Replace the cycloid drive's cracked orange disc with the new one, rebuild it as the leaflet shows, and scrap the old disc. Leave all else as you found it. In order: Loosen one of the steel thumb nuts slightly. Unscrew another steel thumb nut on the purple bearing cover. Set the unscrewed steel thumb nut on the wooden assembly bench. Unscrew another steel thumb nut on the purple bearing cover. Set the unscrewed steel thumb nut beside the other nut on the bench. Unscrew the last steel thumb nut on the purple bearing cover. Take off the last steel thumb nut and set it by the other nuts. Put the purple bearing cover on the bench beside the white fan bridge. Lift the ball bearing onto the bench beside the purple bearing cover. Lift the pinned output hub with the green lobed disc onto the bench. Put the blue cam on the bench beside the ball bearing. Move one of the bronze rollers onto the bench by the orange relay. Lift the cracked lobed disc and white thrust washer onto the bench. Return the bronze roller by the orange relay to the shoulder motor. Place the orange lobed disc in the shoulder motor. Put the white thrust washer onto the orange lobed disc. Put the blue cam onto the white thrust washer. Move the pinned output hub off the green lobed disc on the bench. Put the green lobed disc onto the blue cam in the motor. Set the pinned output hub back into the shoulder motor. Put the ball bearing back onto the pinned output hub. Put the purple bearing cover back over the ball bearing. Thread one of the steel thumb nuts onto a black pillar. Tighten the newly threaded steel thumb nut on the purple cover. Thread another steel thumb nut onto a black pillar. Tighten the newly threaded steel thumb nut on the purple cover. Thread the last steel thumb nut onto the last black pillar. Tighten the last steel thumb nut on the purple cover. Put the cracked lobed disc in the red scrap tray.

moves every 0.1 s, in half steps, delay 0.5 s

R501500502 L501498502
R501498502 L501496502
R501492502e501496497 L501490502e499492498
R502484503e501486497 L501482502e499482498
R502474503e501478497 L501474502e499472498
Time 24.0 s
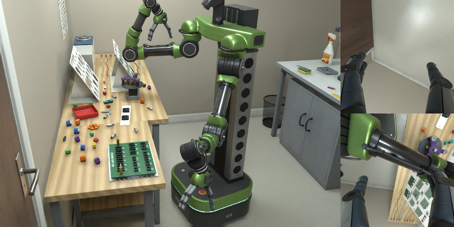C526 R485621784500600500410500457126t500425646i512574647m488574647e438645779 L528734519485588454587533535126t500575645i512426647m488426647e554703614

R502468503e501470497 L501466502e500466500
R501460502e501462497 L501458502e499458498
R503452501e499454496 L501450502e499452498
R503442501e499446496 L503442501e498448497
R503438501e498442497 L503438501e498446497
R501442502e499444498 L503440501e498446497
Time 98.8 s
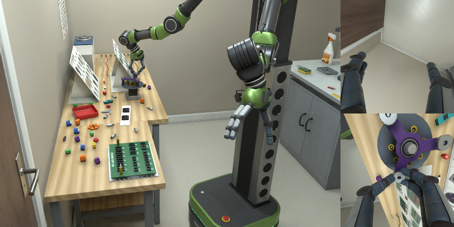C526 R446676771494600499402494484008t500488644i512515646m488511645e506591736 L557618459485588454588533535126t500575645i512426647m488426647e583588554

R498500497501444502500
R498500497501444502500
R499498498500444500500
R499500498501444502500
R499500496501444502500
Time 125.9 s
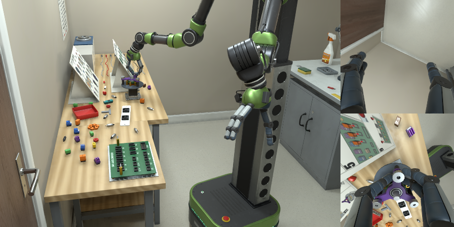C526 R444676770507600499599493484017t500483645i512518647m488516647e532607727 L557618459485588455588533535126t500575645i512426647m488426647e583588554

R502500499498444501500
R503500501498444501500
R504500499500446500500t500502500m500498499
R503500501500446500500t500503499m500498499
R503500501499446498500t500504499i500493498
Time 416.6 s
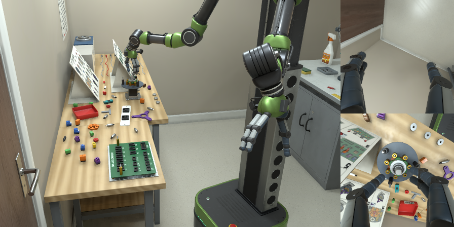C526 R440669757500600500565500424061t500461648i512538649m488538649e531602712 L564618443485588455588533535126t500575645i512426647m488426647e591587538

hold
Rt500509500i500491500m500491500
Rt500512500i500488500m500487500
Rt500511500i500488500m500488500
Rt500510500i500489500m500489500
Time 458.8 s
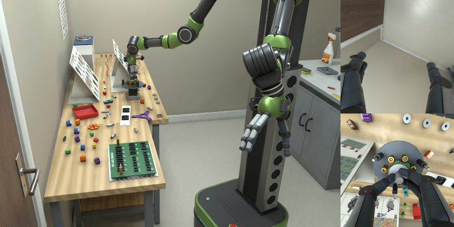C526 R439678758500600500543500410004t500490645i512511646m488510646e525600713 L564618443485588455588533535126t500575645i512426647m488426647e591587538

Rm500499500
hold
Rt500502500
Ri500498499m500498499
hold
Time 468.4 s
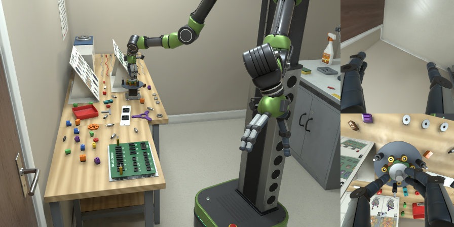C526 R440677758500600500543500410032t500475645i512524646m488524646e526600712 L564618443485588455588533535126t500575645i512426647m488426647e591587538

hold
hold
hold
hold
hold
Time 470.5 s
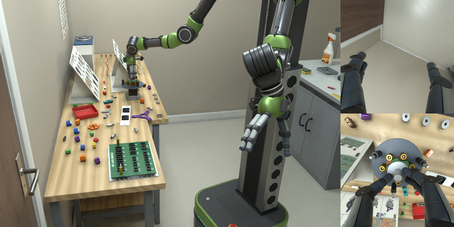C526 R438678757500600500543500410022t500482647i512518648m488524646e524599712 L564618443485588455588533535126t500575645i512426647m488426647e591587538

Rt500506498
Rt500503499
Rt500501500
Rt500499500
hold
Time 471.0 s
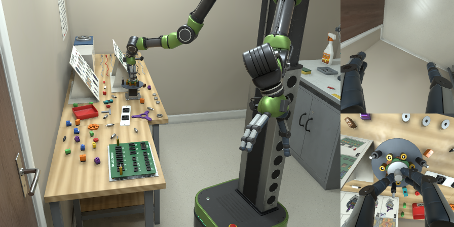C526 R438678757500600500543500410013t500489646i512515648m488524646e524599712 L564618443485588455588533535126t500575645i512426647m488426647e591587538

hold
hold
hold
hold
R501500502
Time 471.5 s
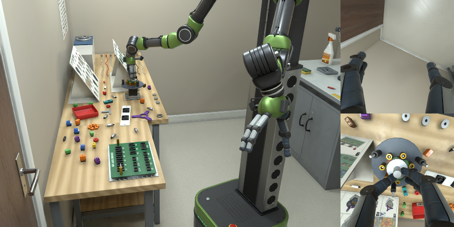C526 R438678756500600500544500410012t500491645i512515649m488524646e524599712 L564618443485588455588533535126t500575645i512426647m488426647e591587538

hold
hold
hold
hold
hold
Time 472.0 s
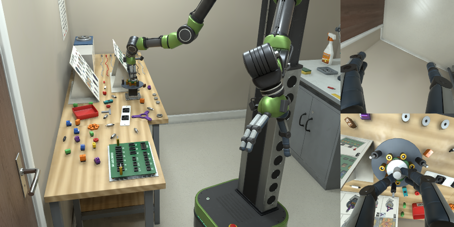C526 R439678756500600500543500410011t500490645i512514648m488524646e524599712 L564618443485588455588533535126t500575645i512426647m488426647e591587538

Rt500496500i500501500
Rt500497499i500503499
Rt500497499
Rt500496499i500503499
Rt500495500i500503499
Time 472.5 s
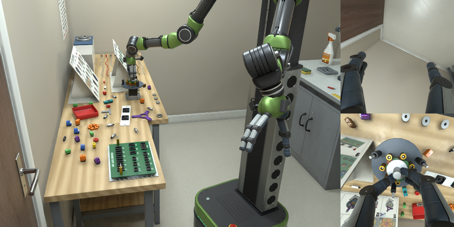C526 R438678756500600500543500410011t500491645i512513648m488524646e524599712 L564618443485588455588533535126t500575645i512426647m488426647e591587538

Rt500494500i500503499
Rt500494501i500503499
Rt500493501i500504500
Rt500493501i500505500
hold
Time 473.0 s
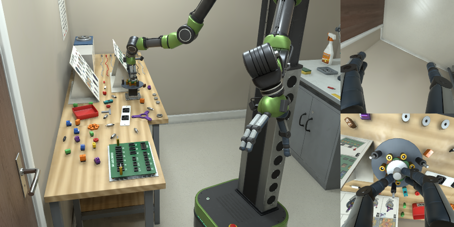C526 R438678757500600500543500410018t500486644i512517647m488524646e524599712 L564618443485588455588533535126t500575645i512426647m488426647e591587538

hold
hold
hold
hold
hold
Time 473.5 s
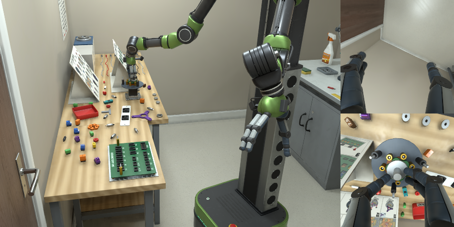C526 R438678757500600500543500410030t500476645i512523646m488524646e524599712 L564618443485588455588533535126t500575645i512426647m488426647e591587538

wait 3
R504498502
R505498504
R506500505
R507500507
R507500507
R507498507
R506498505
R506498505
hold
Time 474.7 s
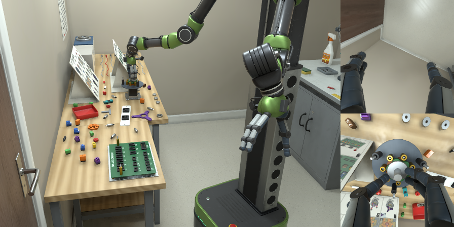C526 R439678757500600500543500410033t500474645i512524646m488524646e525599712 L564618443485588455588533535126t500575645i512426647m488426647e591587538

hold
hold
hold
hold
hold
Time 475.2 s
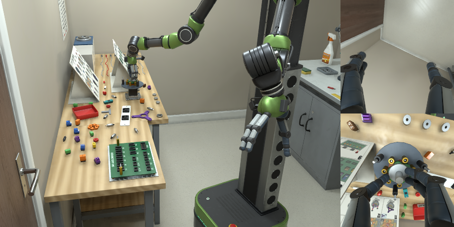C526 R440678758500600500543500410033t500474645i512524646m488524646e526600713 L564618443485588455588533535126t500575645i512426647m488426647e591587538

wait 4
R500500500
hold
R500498500
R502498499
hold
hold
hold
R501498502
hold
hold
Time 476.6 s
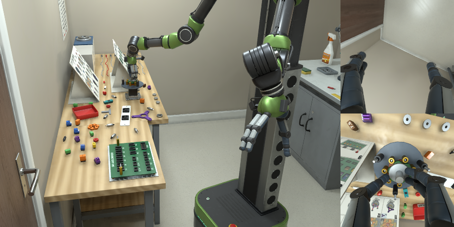C526 R440678758500600500543500410033t500474645i512524646m488524646e525600713 L564618443485588455588533535126t500575645i512426647m488426647e591587538

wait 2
Rt500507500i500494500m500494500
Rt500507501i500495501m500495501
Rt500507501i500495501m500495501
Rt500508500i500495501m500495501
Rt500507499i500495500m500495500
Ri500494500m500494500
Ri500493500m500493500
Ri500493499m500493499
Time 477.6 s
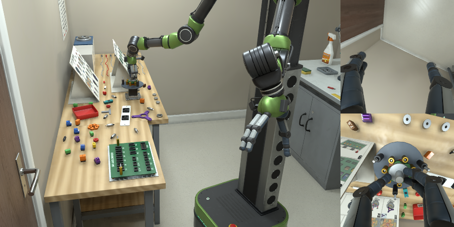C526 R440678758500600500543500410023t500480646i512520647m488520647e525600713 L564618443485588455588533535126t500575645i512426647m488426647e591587538

Ri500493499
hold
hold
hold
hold
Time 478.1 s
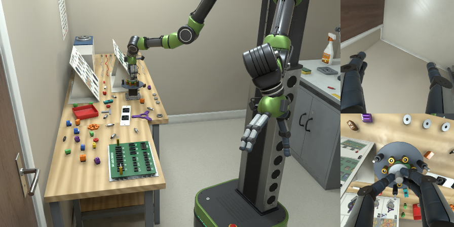C526 R440678758500600500543500410009t500487646i512513648m488512648e525600713 L564618443485588455588533535126t500575645i512426647m488426647e591587538

Ri500500499
hold
Rm500498500
hold
hold
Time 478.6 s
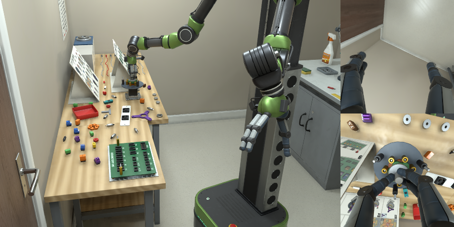C526 R440678758500600500543500410005t500487646i512508647m488509647e525600713 L564618443485588455588533535126t500575645i512426647m488426647e591587538

hold
hold
Ri500499500
Rm500500499
hold
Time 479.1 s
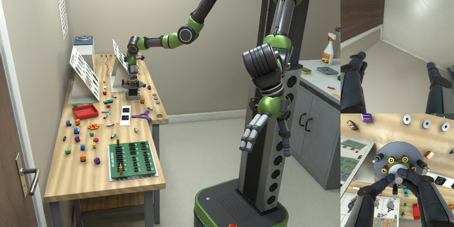C526 R440678758500600500543500410004t500487646i512508646m488508647e525600713 L564618443485588455588533535126t500575645i512426647m488426647e591587538

hold
hold
hold
Ri500498500m500500501
Ri500497500
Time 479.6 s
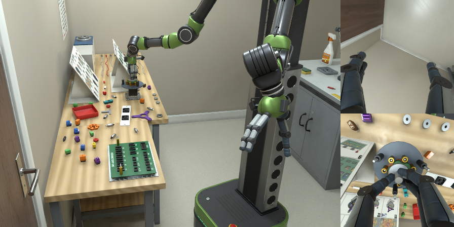C526 R440678758500600500543500410005t500487646i512509647m488508646e525600713 L564618443485588455588533535126t500575645i512426647m488426647e591587538

Ri500498500
Rm500499500
Ri500500499
hold
Rm500498499
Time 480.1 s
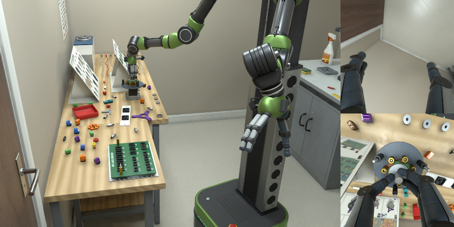C526 R440678758500600500543500410005t500487646i512509647m488509647e525600713 L564618443485588455588533535126t500575645i512426647m488426647e591587538

hold
hold
R503498501
R502498499i500499500
R502496499m500500499
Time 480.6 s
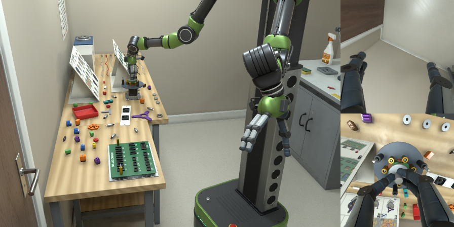C526 R440678758500600500543500410004t500487646i512508646m488509647e525600713 L564618443485588455588533535126t500575645i512426647m488426647e591587538

R503496501m500501500
R501496502m500501500
R501496502m500500501
hold
Ri500499500
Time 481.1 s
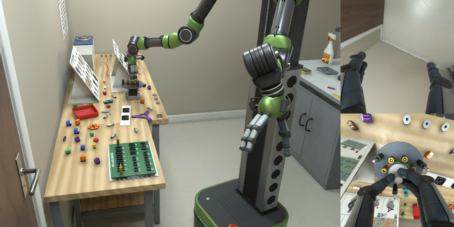C526 R440678758500600500543500410005t500487646i512509646m488508647e526600713 L564618443485588455588533535126t500575645i512426647m488426647e591587538

hold
hold
hold
hold
hold
